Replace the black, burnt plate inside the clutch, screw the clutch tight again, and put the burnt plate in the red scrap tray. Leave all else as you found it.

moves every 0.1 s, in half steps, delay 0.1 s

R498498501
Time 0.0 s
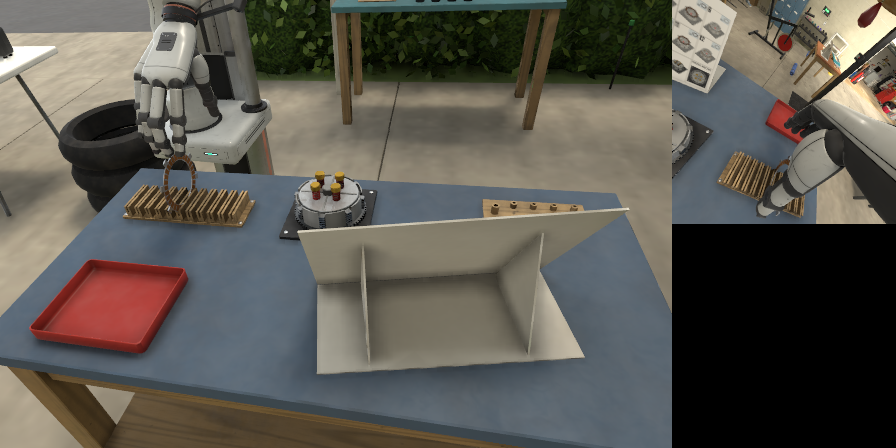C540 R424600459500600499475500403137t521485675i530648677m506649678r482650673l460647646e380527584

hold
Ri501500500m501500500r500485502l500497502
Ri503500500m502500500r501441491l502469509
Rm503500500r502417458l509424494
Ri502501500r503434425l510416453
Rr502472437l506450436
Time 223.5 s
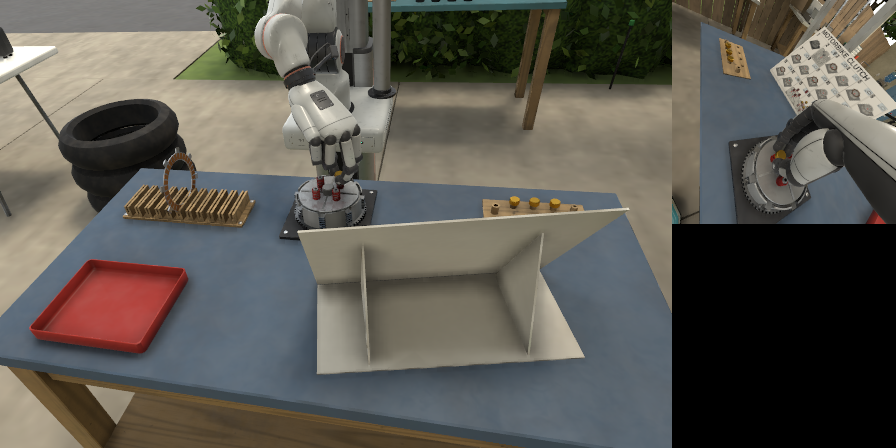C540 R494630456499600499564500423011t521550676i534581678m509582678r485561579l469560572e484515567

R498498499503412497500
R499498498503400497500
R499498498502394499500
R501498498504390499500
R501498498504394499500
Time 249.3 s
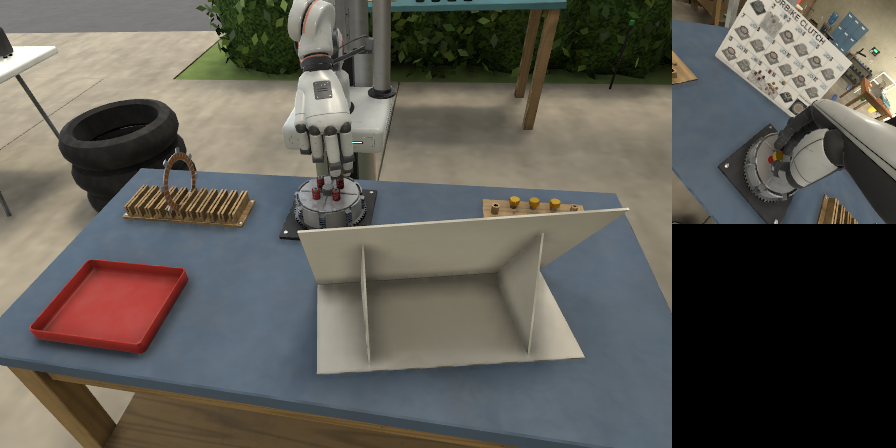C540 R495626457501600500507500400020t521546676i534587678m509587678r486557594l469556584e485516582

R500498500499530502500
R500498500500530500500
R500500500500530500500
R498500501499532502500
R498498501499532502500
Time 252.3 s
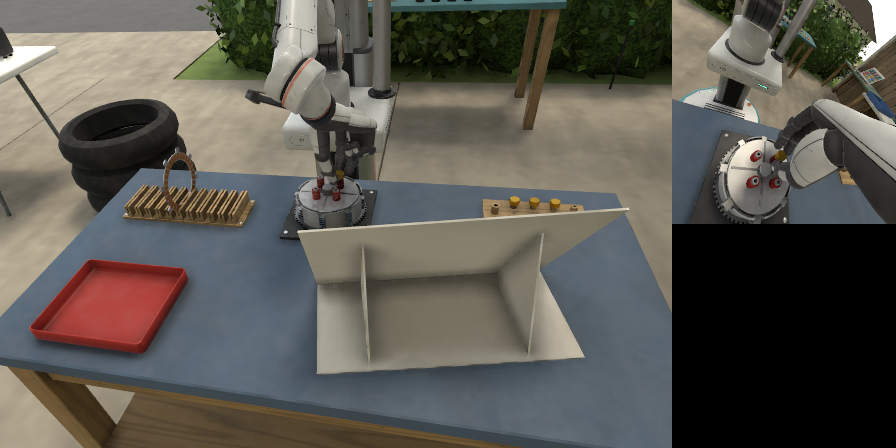C540 R494630456500600500554500584020t521546676i534587678m509587678r486557594l470555585e484531522

Rt500503500i499498500m500498499r500500498l500500499
Rt500501501i500498500m500497500r499500500l501500500
R499498502t500504500i500495500m500495500l500500501
Rt500499500r500500501l500500501
Ri500495500m500499500
Rt500503499i500499499m500499499
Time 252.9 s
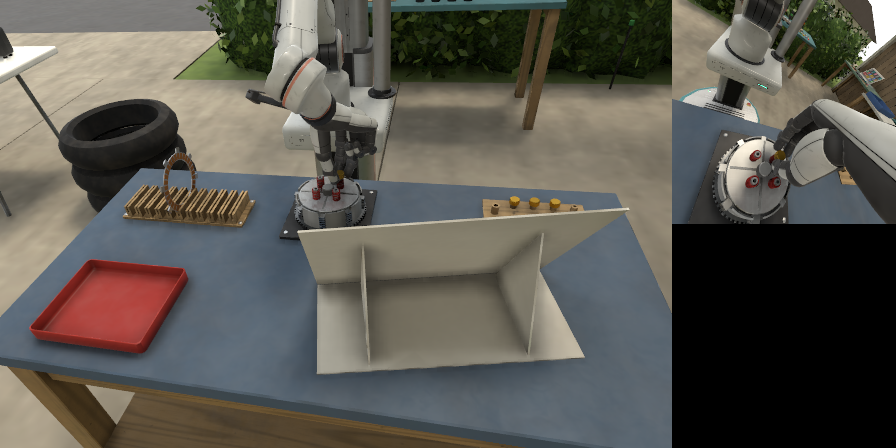C540 R495630455500600500554500584015t521547677i534583678m509582678r486557594l470555585e484531522

Rt501509498i499497499m500496498r500500497l501500498
Rt501511497i499496498m500495498r500500496l501501496
R499498502500492500500r500500496
R499498502500454500500r500500496l501501496
R501498502498414499500r500500496l501501496
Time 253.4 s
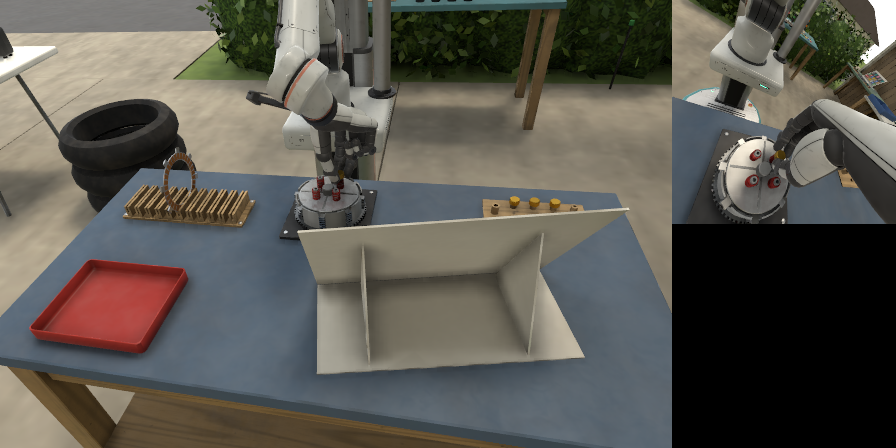C540 R495630455501600500548500588012t522549676i534582678m509581678r486557590l470556581e484531522

R501498502499394502500r500500496
R501498502499388502500t500510498i499495499m500495498r500501496l500501497
R501498502501392502500t500512497i499494498m500494497r500501496l500501497
R499498502501392504500t500512497r500501496l500501497
R499498504499390504500r499501497l500501497
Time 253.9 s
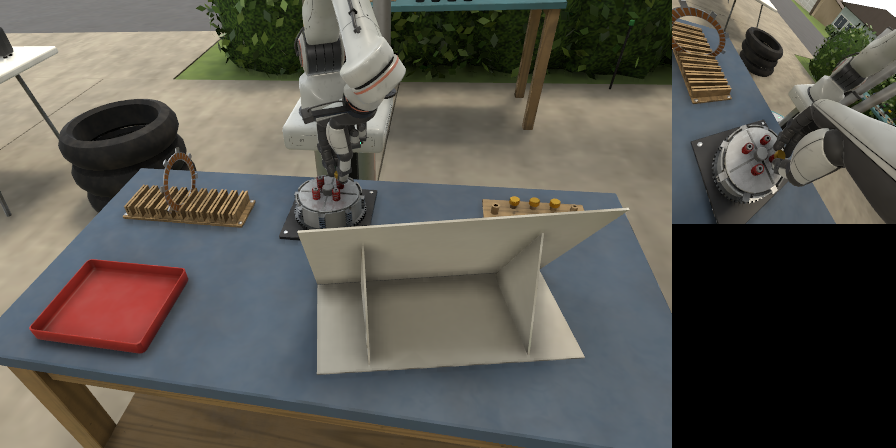C540 R495630456502600499453501588011t522549676i534582678m509581677r486558583l470558575e494531523

R499498504499390502500r499501497
R499498504499390502500
R499498504499390502500r500502499
R499498504499390502500
R499498504499390502500
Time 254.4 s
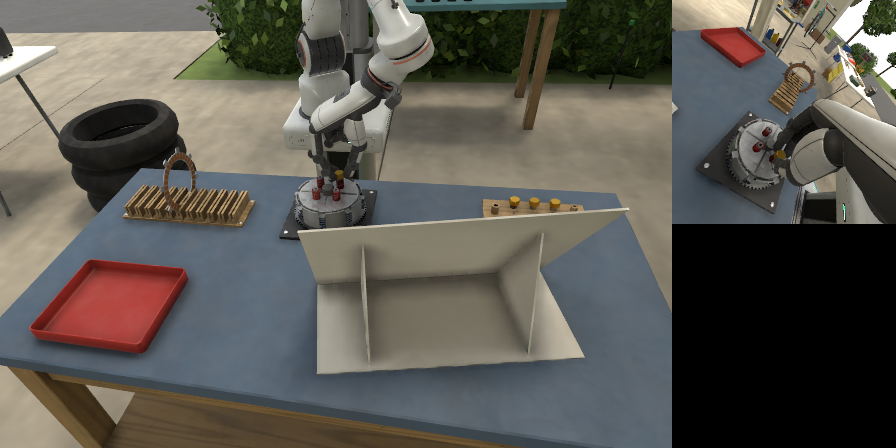C540 R495630456501600500400501505011t522549676i534582677m509581677r486559580l469559573e496521544

R497498503498394499500r499502499
R499498504498396499500
R499498504498408499500
R499498504496422499500
R499500504497430497500
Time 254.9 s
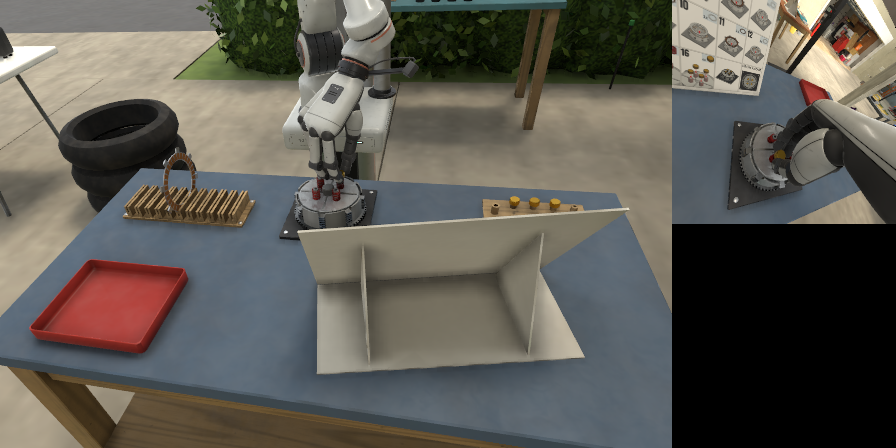C540 R495629456500600501437501422011t522549676i534582677m509581677r485561580l469559573e486515569

R499498504499444498500
R497498503499460498500
R499500504499470498500
R499500504499472498500
R499500502499472498500
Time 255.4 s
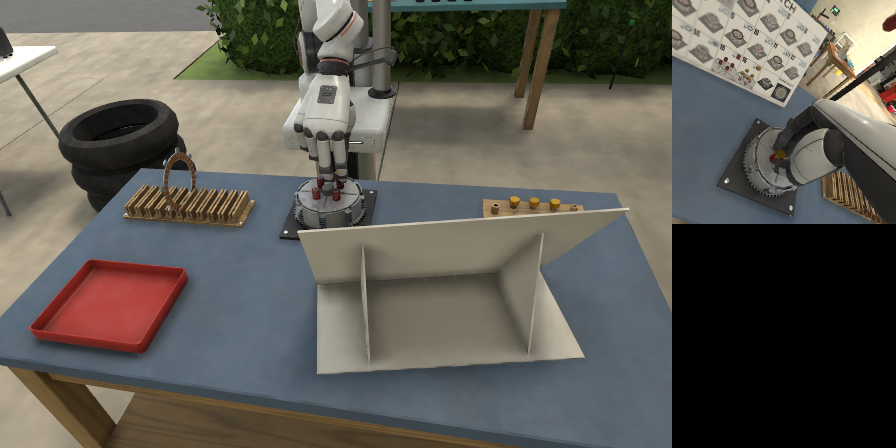C540 R495629456500600500477500403011t522550676i534582678m509582678r485561580l469559573e484516579

R499500502499472498500
R499500504499472498500
R499500504501474498500
R499500502501474498500
R499500502499472498500
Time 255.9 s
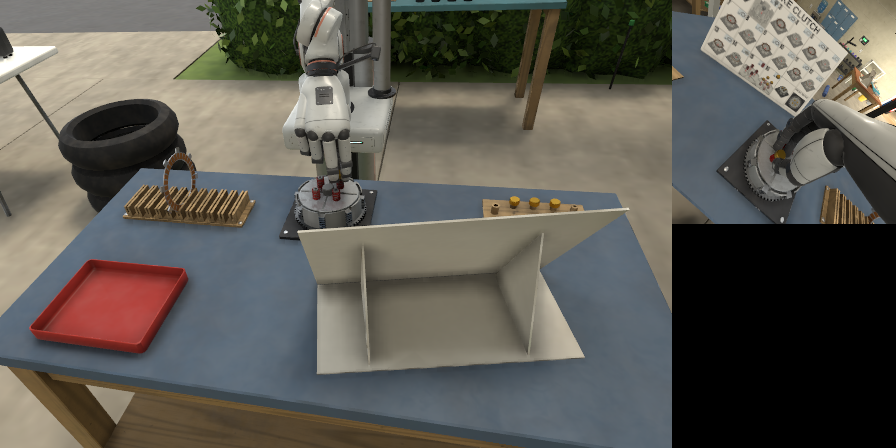C540 R494629456500600500505500400011t521550676i534582678m509582678r485561580l469559573e485516580

R499500502499472498500
R499500502501474498500
R499498502500474500500
R499498502500474500500
R499498502501474498500
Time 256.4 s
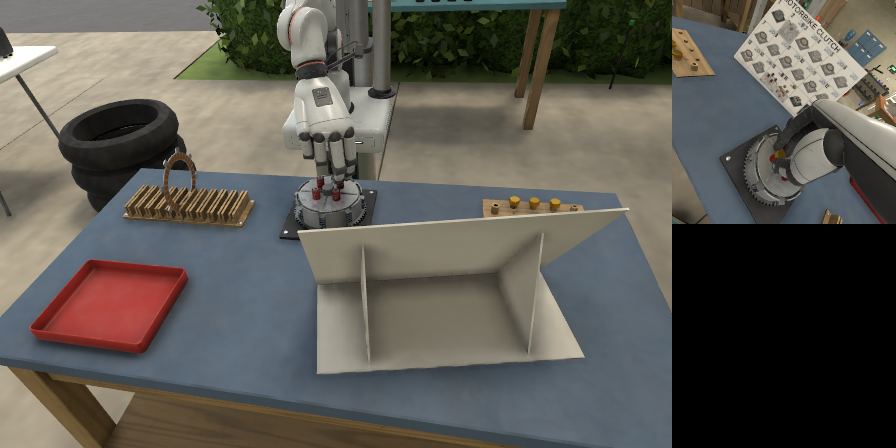C540 R494629456499600500528500404011t521550676i534582678m509582678r485561580l469559573e485515578

R499500502501468498500
R499500502501458498500
R499498502501450498500
R499498502501446498500
R499498502501438498500
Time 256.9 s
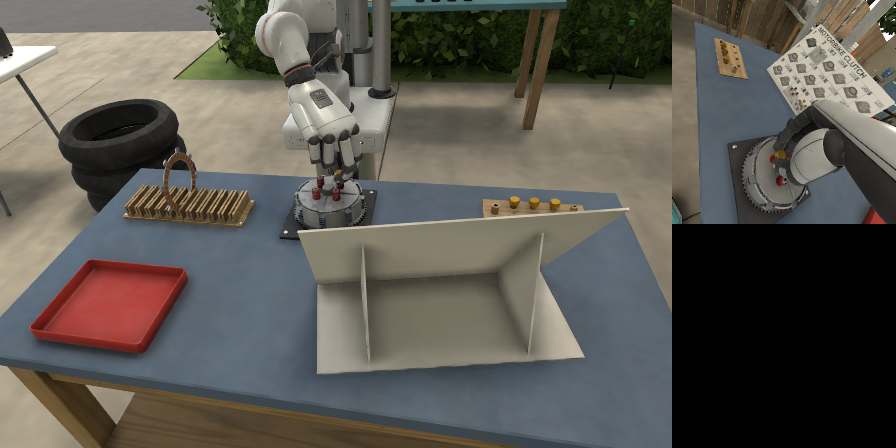C540 R494629456500600499562500421011t521550676i534582677m509582678r485561580l469559573e485515570

R499500502501424498500
R500500500501410498500
R500500500502398499500
R500500500504396499500
R500500500504390499500
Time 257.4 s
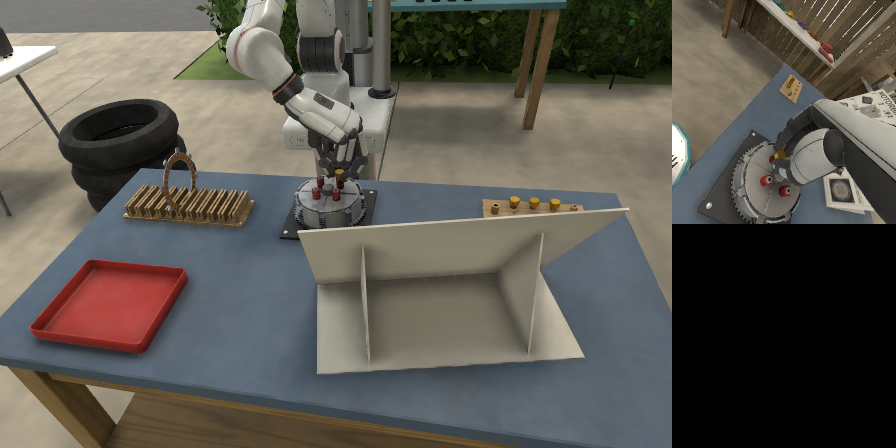C540 R494629456500600498600500491011t521549676i534581677m509581677r485561580l469559573e480519549

R500500500504400501500
R500500500504440501500
R500500500504480501500t501513496m499494498l500500499
R499500502
hold
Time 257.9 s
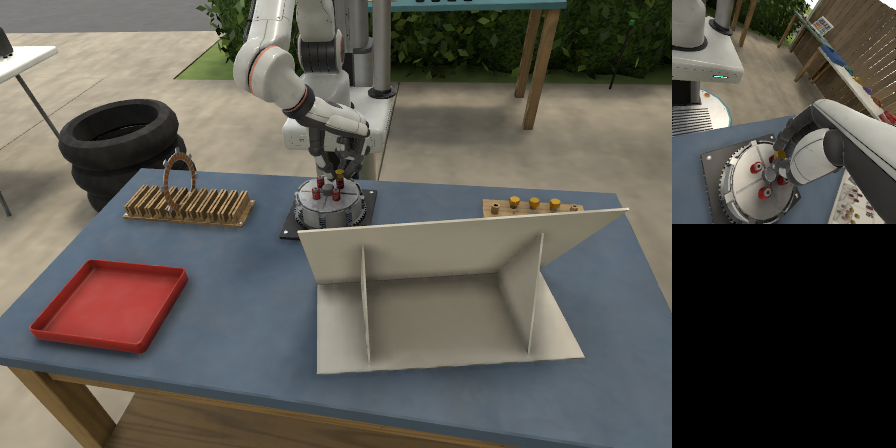C540 R494629455500600499588500548011t521549676i534582677m509581678r485561579l468559572e480526530

hold
hold
R499496504
R499492504
R499490504
R499490504
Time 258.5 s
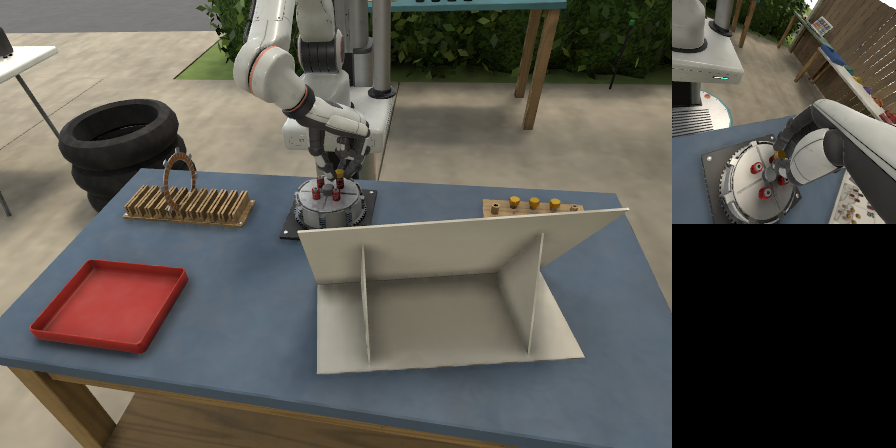C540 R494629455500600499588500548011t521550676i534582677m509581678r485561579l468559572e480526530

R499490504
R499490502
hold
hold
hold
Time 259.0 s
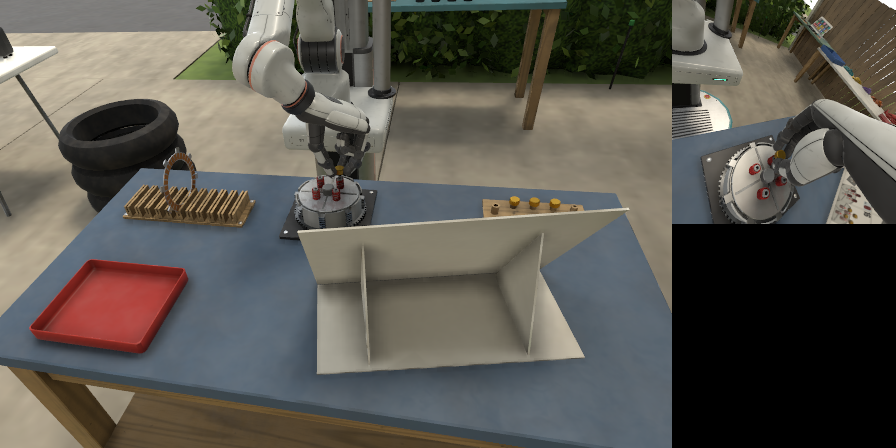C540 R494627456500600499588500548011t521550676i534582677m509581678r485561579l468559572e480526531

R501480502
R508462502500504500500
R534464500500518500500
R562480496500530500500
R585492495500540500500
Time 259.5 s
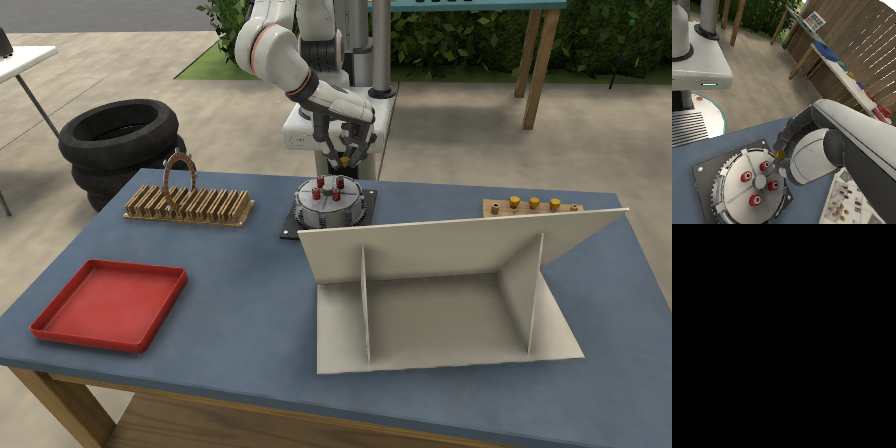C540 R499621455500600500592500540011t521550676i534582677m509581678r485561579l468559572e481524534

R600500495500546500500
R602504494498546499500
R607506493496548499500
R604506494495548496500
R604508494495550496500
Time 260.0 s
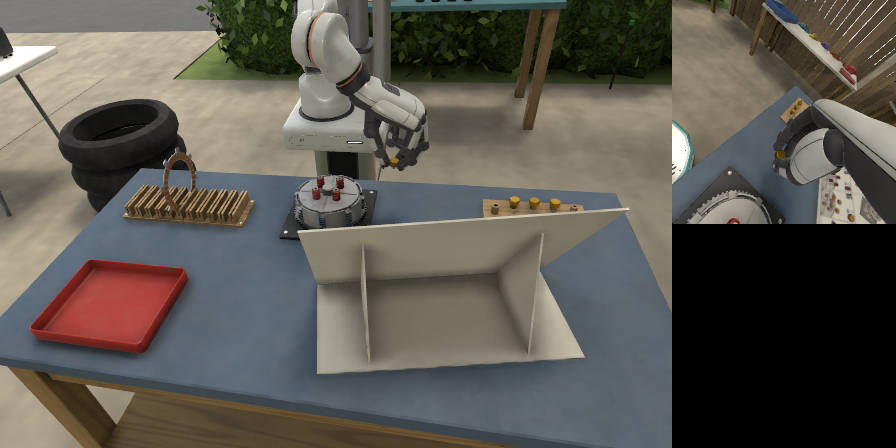C540 R526622452498600502600502499011t521550676i534582677m509581678r485561579l468559572e486521541

R604510494495550496500
R604508494494548498500
R604508494494548498500
R602508494494548498500
R589508496494542498500
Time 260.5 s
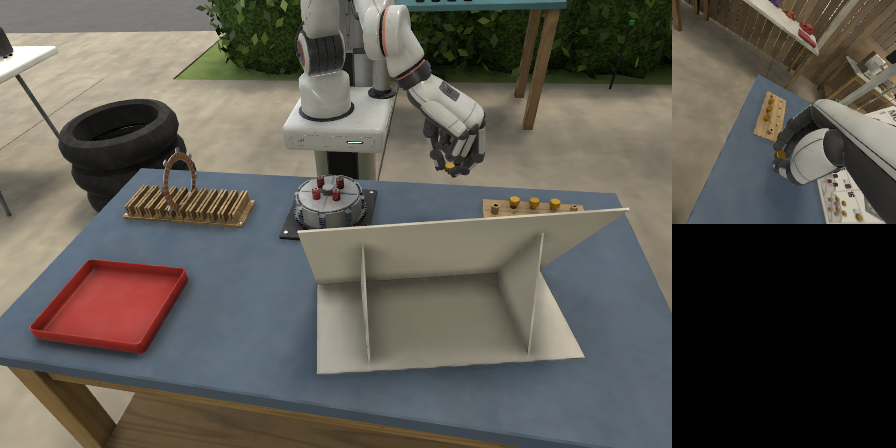C540 R555625449499600502589502454011t521550676i534582677m509581678r485561579l468559572e492519548

R581506495494538498500
R575504496495534496500
R570504496495530496500
R564506497496528499500
R559504497496528499500
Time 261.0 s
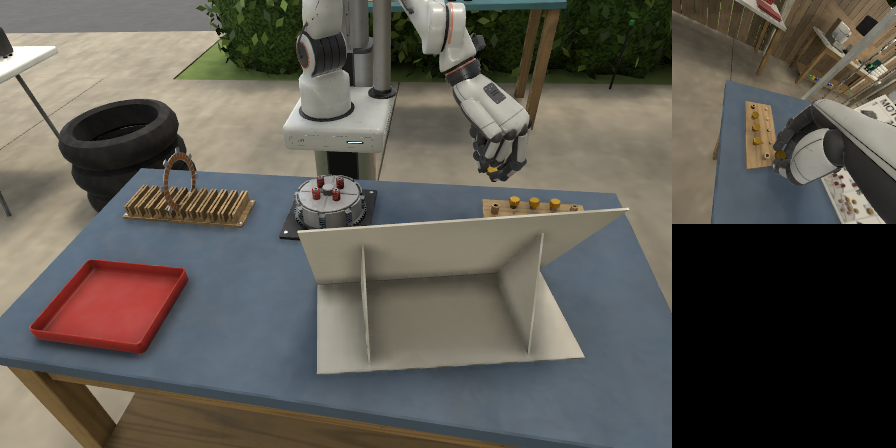C540 R575628447500600501569501428011t521550676i534582677m509581678r485561579l468559572e499520547

R559504497496528499500
R559504497496526499500
R560504495496526499500
R562504496498528499500
R575506496498534501500
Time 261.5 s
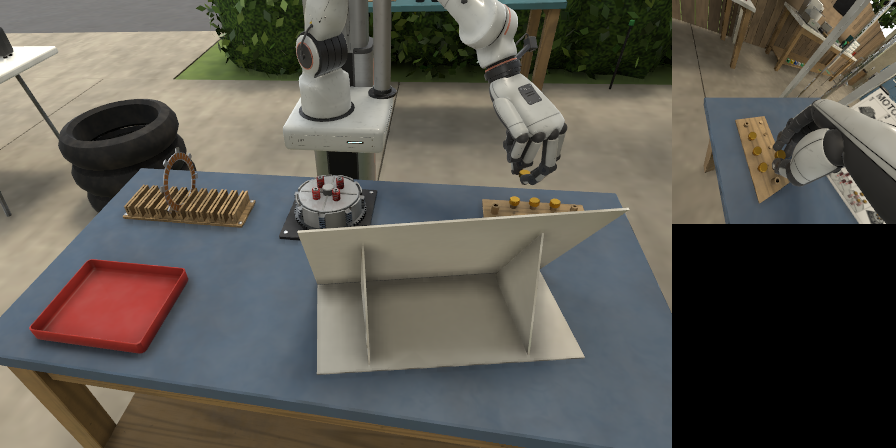C540 R592629445501600501549500413011t521550676i534582677m509581678r485561579l468559572e508523544

R588508493498540501500
R592512493496540501500
R594518493496538501500
R575532496498522501500
R549548496498508499500
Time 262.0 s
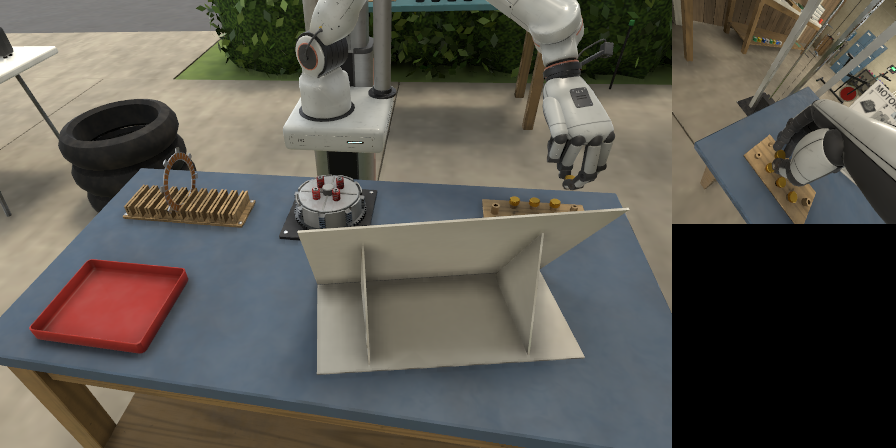C540 R616633443500600500516500401011t521550676i534582678m509581678r485561579l468559572e527534537

R520548498
R506540502
R498522501
R498508501
hold
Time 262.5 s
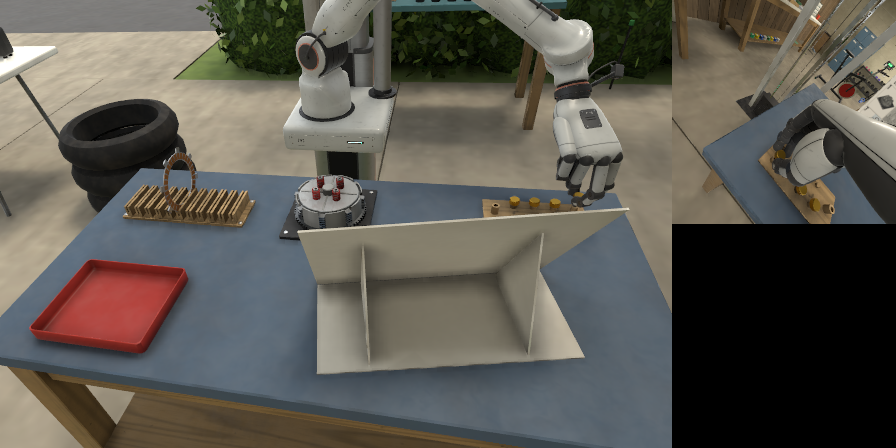C540 R620643442500600500514500401011t521550676i534582678m509581678r485561579l468559572e534541534

hold
hold
R498500501
R496506501
R496508501
R498506499
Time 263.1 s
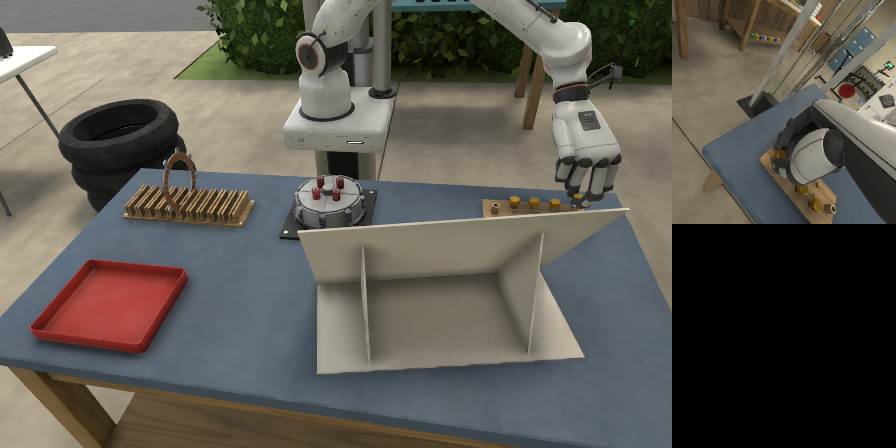C540 R620644442500600500515500401011t521550676i534582678m509581678r485561579l468559572e534541534

R500504500
R498506501
R497506503
R497508503
R498498501
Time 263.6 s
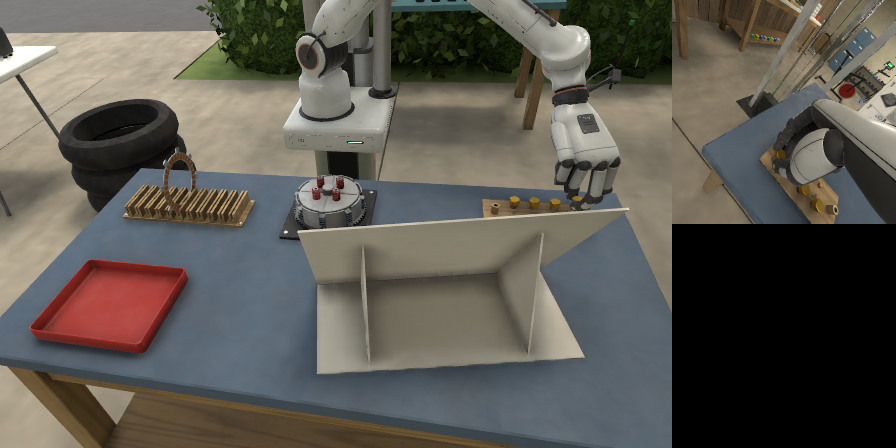C540 R620645442501600499515499401011t521550676i534582677m509581678r485561579l468559572e534541533

hold
hold
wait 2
R499498502
hold
R498498499
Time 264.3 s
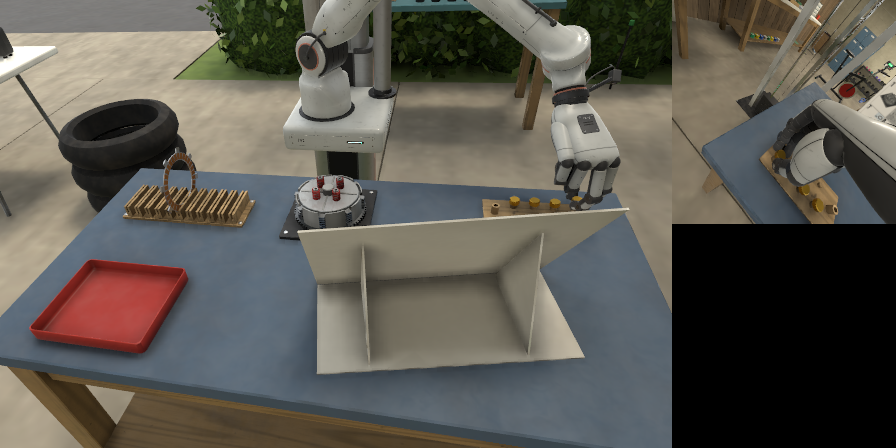C540 R620645442500600500515499401011t521550676i534582678m509581678r485561579l468559572e534541533

hold
R500498500
hold
R501500502
R501500504t500513496i498495499m500493497
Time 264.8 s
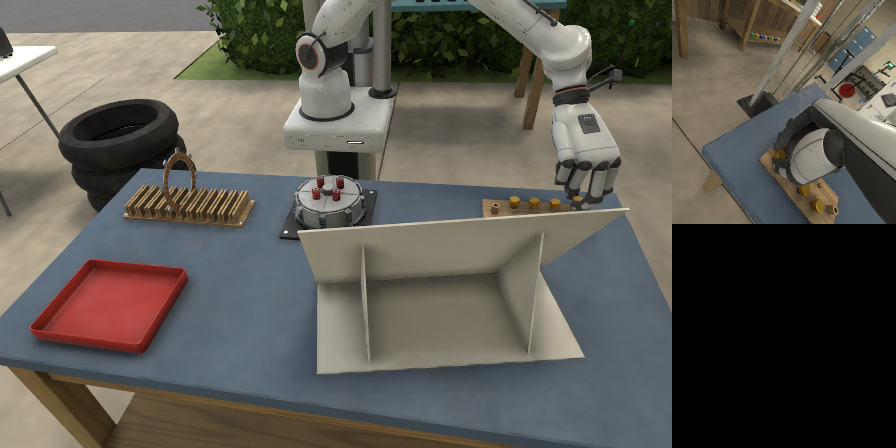C540 R620645442500600500515500401011t521550676i534582678m509581678r485561579l468559572e534541533

R498500506
R496500505
R495500503
R494498500
R494498498
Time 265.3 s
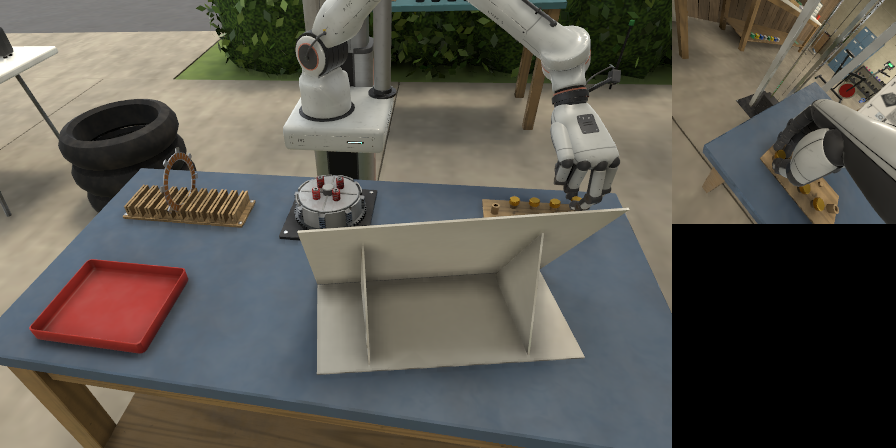C540 R620646442500600499515499401011t521550676i533583678m509581678r485561579l468559572e534541534

R497498497
R499498498
R501498498
R502498499
R502498501
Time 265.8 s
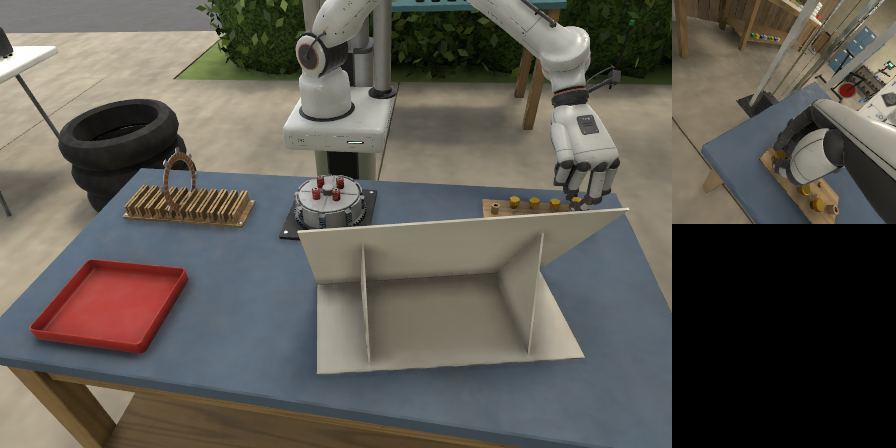C540 R620646442500600500515500401011t521550676i533582678m509581678r485561579l468559572e534541533

R499498502
R497500503
hold
hold
hold
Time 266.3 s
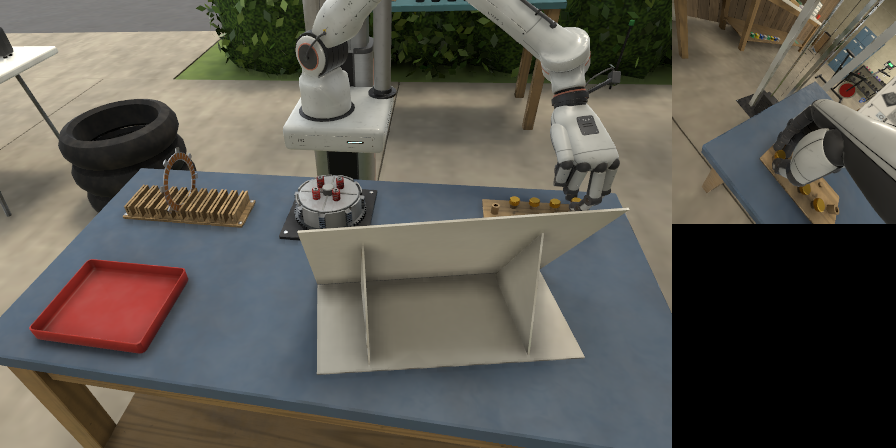C540 R620646442500600500515500401011t521550676i533582678m509581678r485561579l468559572e534541533

hold
R499500502
R499504502
R498506501
R498506501
R498504501
R499504502
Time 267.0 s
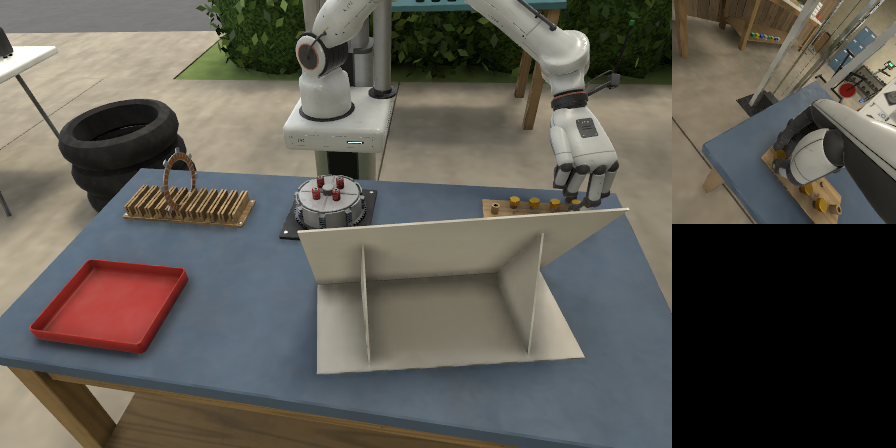C540 R620648442500600500514499401011t521550676i533582678m509581678r485561579l468559572e535542533

hold
hold
R498498501
hold
hold
